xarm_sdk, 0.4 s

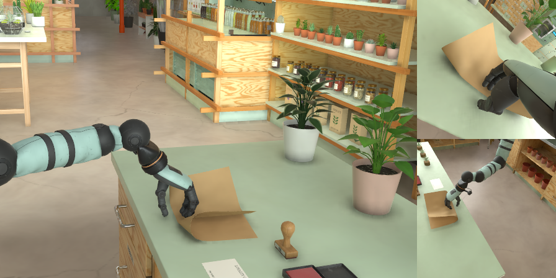R 519 178 916, -4 -1 -100, 100 3 -4, 31, tips 15 23 124, 23 70 125, 5 70 125, -13 71 122, -33 71 110. Base. Camera 236 -981 1482, 29 91 -30, 96 -29 4
arm.set_servo_cartesian([518.8, 178.3, 915.9, -177.9, 0.2, 91.6])
arm.set_gripper_position(279)
arm.move_thumb(14.8, 23.4, 124.3)
arm.move_index(22.5, 69.7, 125.4)
arm.move_middle(5.0, 70.0, 125.4)
arm.move_ring(-12.9, 70.8, 121.7)
arm.move_little(-33.1, 71.3, 109.6)
base.move(0.0, 0.0, 0.0)

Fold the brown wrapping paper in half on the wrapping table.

arm.set_servo_cartesian([522.9, 179.4, 948.3, -178.0, 0.2, 91.5])
arm.set_gripper_position(212)
arm.move_thumb(14.9, 27.8, 123.3)
arm.move_index(22.6, 67.1, 124.8)
arm.move_middle(5.0, 68.4, 124.7)
arm.move_ring(-11.9, 63.3, 121.7)
arm.move_little(-32.1, 64.1, 109.6)
base.move(0.1, 0.0, 0.0)
